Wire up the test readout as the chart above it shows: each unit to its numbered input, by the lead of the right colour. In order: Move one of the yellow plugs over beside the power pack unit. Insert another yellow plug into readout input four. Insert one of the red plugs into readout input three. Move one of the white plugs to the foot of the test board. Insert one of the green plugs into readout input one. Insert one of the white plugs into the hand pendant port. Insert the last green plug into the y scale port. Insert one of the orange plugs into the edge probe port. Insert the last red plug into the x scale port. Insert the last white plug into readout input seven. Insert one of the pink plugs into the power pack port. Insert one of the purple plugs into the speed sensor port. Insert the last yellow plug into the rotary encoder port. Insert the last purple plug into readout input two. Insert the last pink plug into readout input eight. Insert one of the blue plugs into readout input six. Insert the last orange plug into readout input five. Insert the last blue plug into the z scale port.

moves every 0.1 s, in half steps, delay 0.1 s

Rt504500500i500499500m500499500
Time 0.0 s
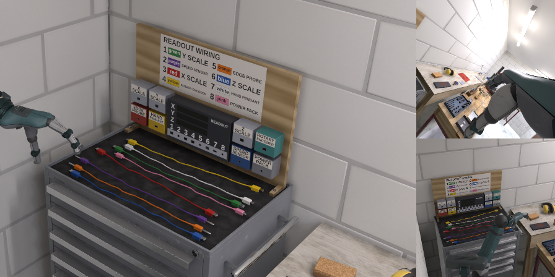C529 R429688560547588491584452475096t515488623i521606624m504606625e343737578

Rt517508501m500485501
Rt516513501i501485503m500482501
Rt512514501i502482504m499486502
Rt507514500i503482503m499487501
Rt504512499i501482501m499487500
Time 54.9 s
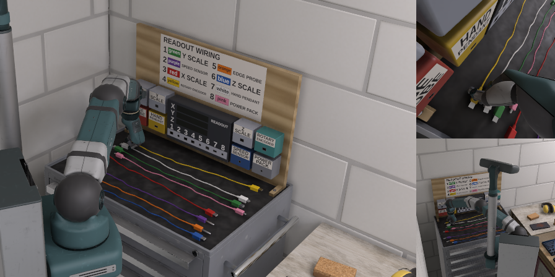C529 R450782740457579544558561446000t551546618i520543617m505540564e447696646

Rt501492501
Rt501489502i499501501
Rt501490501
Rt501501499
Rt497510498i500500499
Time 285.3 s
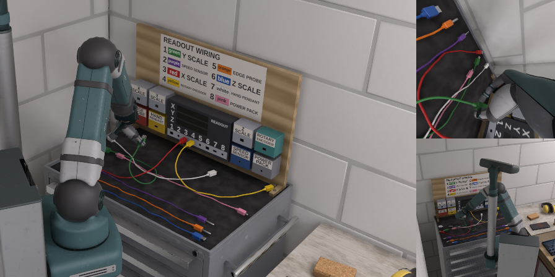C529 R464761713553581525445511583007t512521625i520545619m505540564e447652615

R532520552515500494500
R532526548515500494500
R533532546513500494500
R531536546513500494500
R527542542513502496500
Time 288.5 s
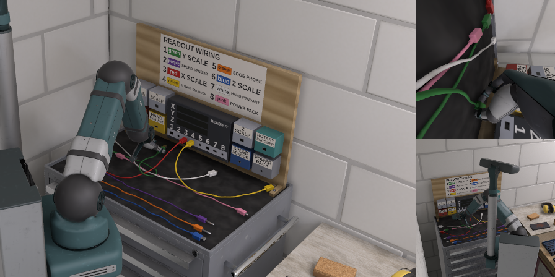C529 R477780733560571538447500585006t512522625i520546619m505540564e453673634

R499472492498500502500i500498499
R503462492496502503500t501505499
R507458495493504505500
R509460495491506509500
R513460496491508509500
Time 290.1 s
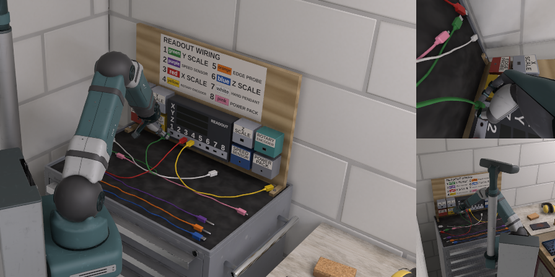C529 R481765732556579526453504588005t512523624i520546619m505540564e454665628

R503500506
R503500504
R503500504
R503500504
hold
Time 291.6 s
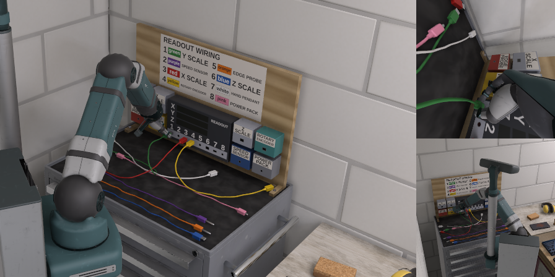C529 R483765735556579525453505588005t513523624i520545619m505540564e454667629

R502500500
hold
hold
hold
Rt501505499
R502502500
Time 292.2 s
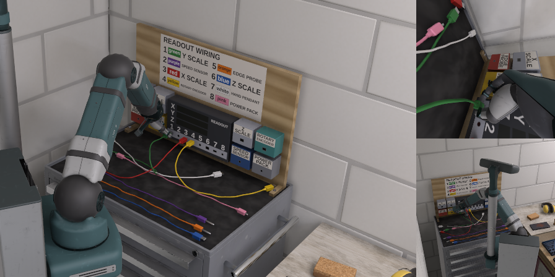C529 R483765735556579525454505588005t513523624i520546619m505540564e455667629

hold
R504502502
hold
R504502502
R503502504
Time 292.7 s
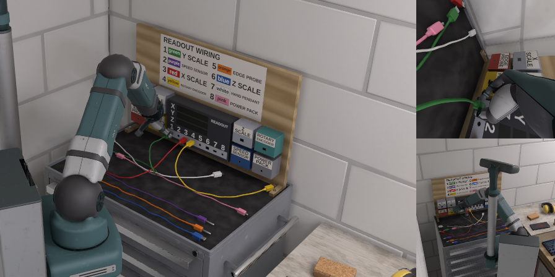C529 R484766735556579525454505588005t513523624i520546619m505540564e455667630

R503500504500500500500
hold
hold
hold
R502502500502500498500
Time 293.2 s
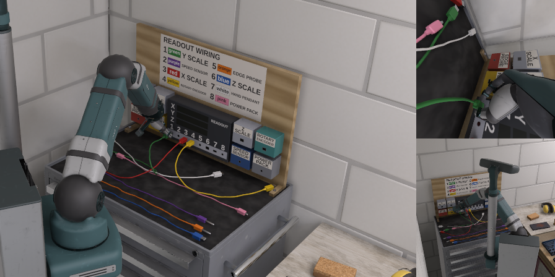C529 R484765736556579525454505588005t514523624i520546619m505540564e455667630

R502502500504500499500
R502500500506498497500
R502500498509496493500
R500500498511496491500
R500500498509496493500
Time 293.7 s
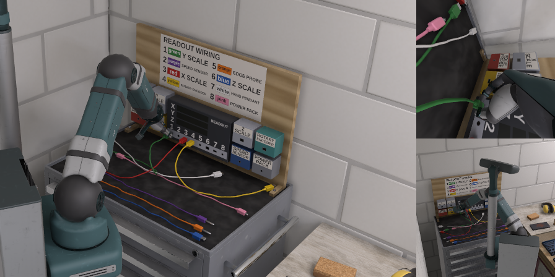C529 R484765735559574532452501588005t514523624i520546619m505540564e455667629

R500500500507498495500
R500500500507498495500
hold
hold
Rt501508500i500494496
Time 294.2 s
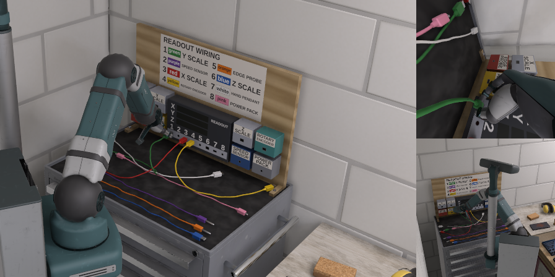C529 R484765735561571536450498587005t514523624i520546619m505540564e455666629

Rt501508501i499491494
Ri499489493
Ri498489493
R500502500
Ri498489492
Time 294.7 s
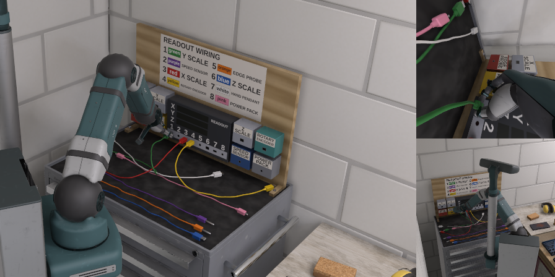C529 R484765736561571536450498587005t513522626i521544618m505540564e455667629

Ri499489492
hold
hold
R502500500
R504498502
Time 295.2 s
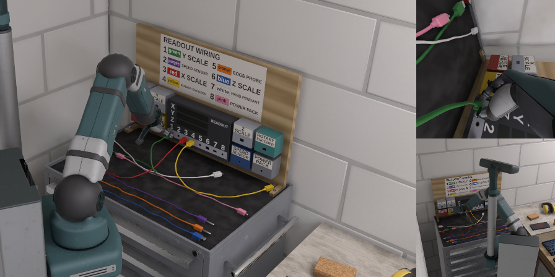C529 R484766736561571536450498587005t512522626i520544617m505540564e455667629

R504498502
R505498505
hold
R506500503
R506500503
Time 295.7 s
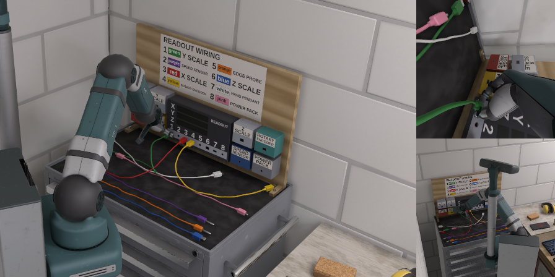C529 R484765737561571536450499587005t512522626i520543616m505540564e455667630

R508500503
hold
Ri500498499
Ri500496499
Ri499494498
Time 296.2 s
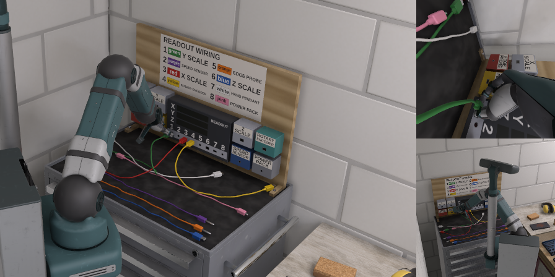C529 R485765737561571536450498587004t513523626i521544617m505540564e455667630

hold
Ri497491495
Ri495491493
hold
R504502502
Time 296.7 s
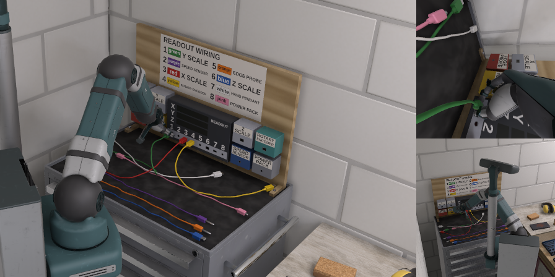C529 R485765737561571536451498587004t513522626i522543617m505540564e455667630

R506502503
hold
hold
Rt499489498i500501501
Rt499485499i500501502
Rt499481498
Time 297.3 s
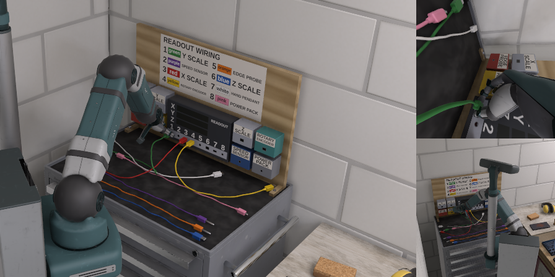C529 R485765737561571536451498587012t512515625i522543618m505540564e455668630

R502502500t499485498i499500501
Rt499493499i499498500
Rt499499499i499497498
Ri499497497
hold
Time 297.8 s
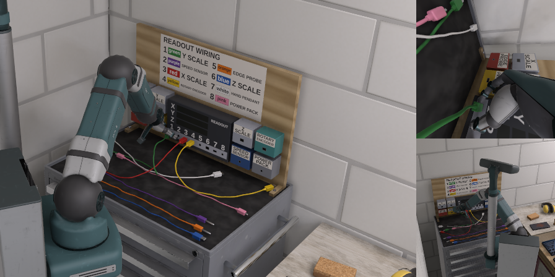C529 R485766737561571536451499587024t511502624i521543618m505540564e455668630

Ri499498497
hold
Ri499499499
Ri500499500
Ri500498501
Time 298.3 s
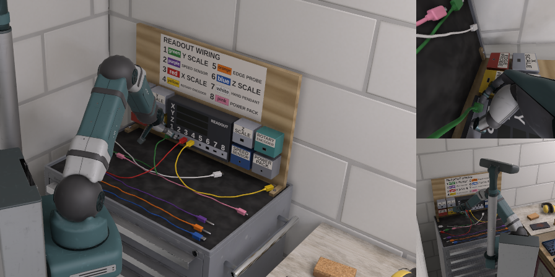C529 R485766737561571536451499587024t511503623i520543617m505540564e455668630

Ri500496500
Ri500496500
Ri500497499
Ri501500499
Ri501503500
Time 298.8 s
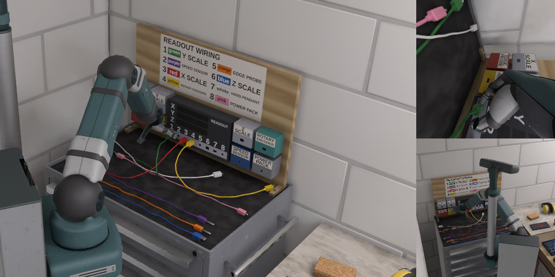C529 R485766737561571536451499587022t511503623i520541617m505540564e455668630

Ri502506501
Ri501506501
Ri500505501
Ri499499500
Rt500502500i500499500
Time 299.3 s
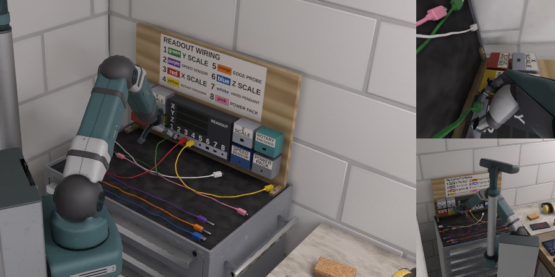C529 R486766737561571536451499587025t511503623i521547618m505540564e455668630

R498500498t501504501i500499500
R496500498t501504501i500499500
Rt501505500
Rt500504500
Ri500499500
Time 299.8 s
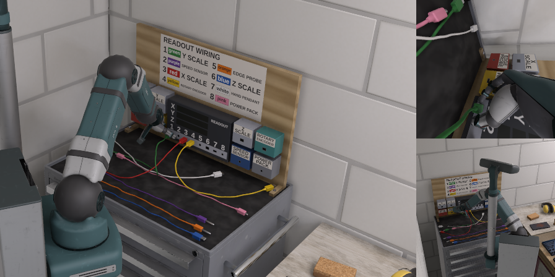C529 R485766737561571536450498587018t512510624i521545618m505540564e455668630

Rt500502500i500499500
Rt500504500i500499500
Ri500498499
hold
Rt500502500
hold
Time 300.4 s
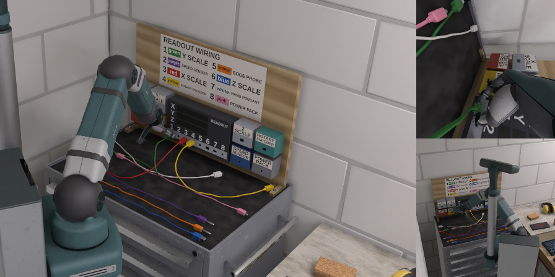C529 R485766737561571536450498587013t512513625i521543618m505540564e455668630

hold
Rt500501501
hold
hold
Rt500503500
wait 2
R498500498
hold
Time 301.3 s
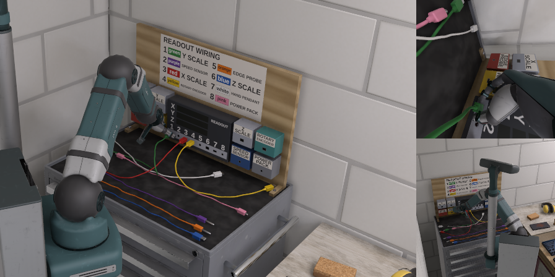C529 R485766737561571536450498587012t512515625i521544618m505540564e455668630

R496500498t501502500
R495500495
R495498495
R497498494500500500500
R497500494t500501500
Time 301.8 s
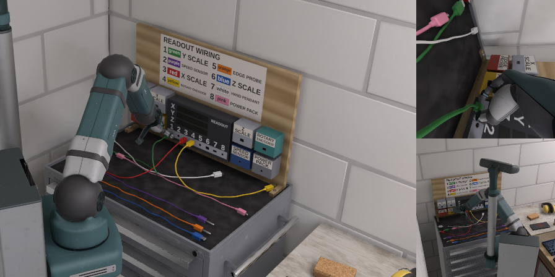C529 R484766736560571536450498587011t512516625i521543618m505540564e454667629

R495500493t500502500
R495500493
R497498494
hold
R500500498500500500500
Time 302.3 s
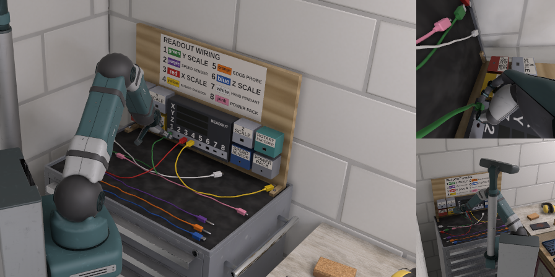C529 R483766735560571536450498587010t512517625i521544618m505540564e454666629

R500500498
hold
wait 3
R498500498
R497500496
R495498491
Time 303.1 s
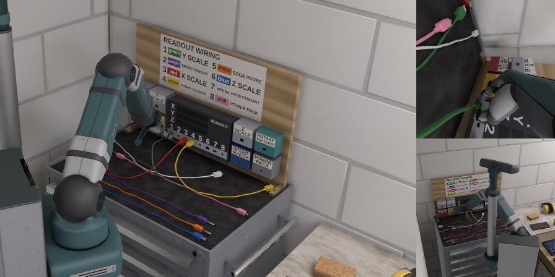C529 R482766734560571536450498586010t512517625i521544618m505540564e454666629

R495498491
R495498491500500502500
R495498491
R495498489500502502500
R497500490502502502500
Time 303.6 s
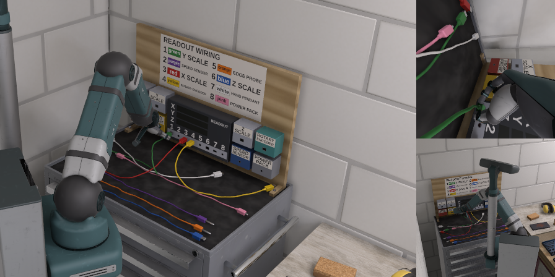C529 R481765732559572536450498587009t512517625i521543618m505540564e453664627

R501500494502502502500
R502500496500502502500
R502500498500502502500
R502500498
hold
